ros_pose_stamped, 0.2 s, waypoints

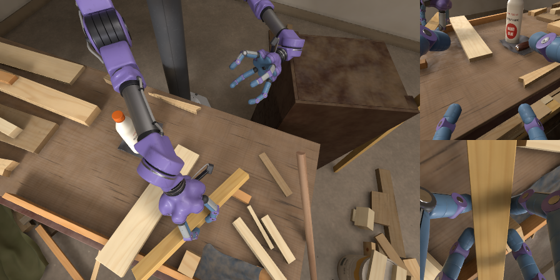R 874 -200 833, 43 11 -90, 83 -44 34, 59, tips 0 -40 178, 38 4 177, 4 38 177, -36 -4 178. L 497 149 902, 26 -95 -15, -69 -29 66, 136, tips 0 77 179, 78 0 178, 0 -78 179, -78 0 179. Camera 922 -193 1500, -38 19 -90, 40 92 3
right_pose: {position: {x: 0.8735, y: -0.2000, z: 0.8330}, orientation: {x: 0.821, y: 0.523, z: 0.217, w: 0.070}}
right_gripper: {position: 0.0588}
right_thumb: {thumb_x: 0.0000, thumb_y: -0.0401, thumb_z: 0.1775}
right_index: {index_x: 0.0382, index_y: 0.0044, index_z: 0.1769}
right_middle: {middle_x: 0.0042, middle_y: 0.0383, middle_z: 0.1774}
right_ring: {ring_x: -0.0358, ring_y: -0.0043, ring_z: 0.1780}
left_pose: {position: {x: 0.4971, y: 0.1489, z: 0.9019}, orientation: {x: 0.728, y: -0.212, z: 0.343, w: 0.554}}
left_gripper: {position: 0.1358}
left_thumb: {thumb_x: 0.0000, thumb_y: 0.0773, thumb_z: 0.1786}
left_index: {index_x: 0.0779, index_y: 0.0000, index_z: 0.1784}
left_middle: {middle_x: 0.0003, middle_y: -0.0781, middle_z: 0.1789}
left_ring: {ring_x: -0.0778, ring_y: 0.0002, ring_z: 0.1786}

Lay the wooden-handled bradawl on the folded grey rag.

right_pose: {position: {x: 0.8745, y: -0.2026, z: 0.8300}, orientation: {x: 0.820, y: 0.522, z: 0.223, w: 0.072}}
right_gripper: {position: 0.0433}
right_thumb: {thumb_x: 0.0005, thumb_y: -0.0266, thumb_z: 0.1720}
right_index: {index_x: 0.0234, index_y: -0.0116, index_z: 0.1708}
right_middle: {middle_x: -0.0114, middle_y: 0.0231, middle_z: 0.1711}
right_ring: {ring_x: -0.0168, ring_y: 0.0116, ring_z: 0.1696}
left_pose: {position: {x: 0.4970, y: 0.1489, z: 0.9020}, orientation: {x: 0.728, y: -0.212, z: 0.343, w: 0.554}}
left_thumb: {thumb_x: 0.0000, thumb_y: 0.0775, thumb_z: 0.1783}
left_index: {index_x: 0.0775, index_y: 0.0001, index_z: 0.1784}
left_middle: {middle_x: 0.0005, middle_y: -0.0785, middle_z: 0.1787}
left_ring: {ring_x: -0.0786, ring_y: 0.0004, ring_z: 0.1784}
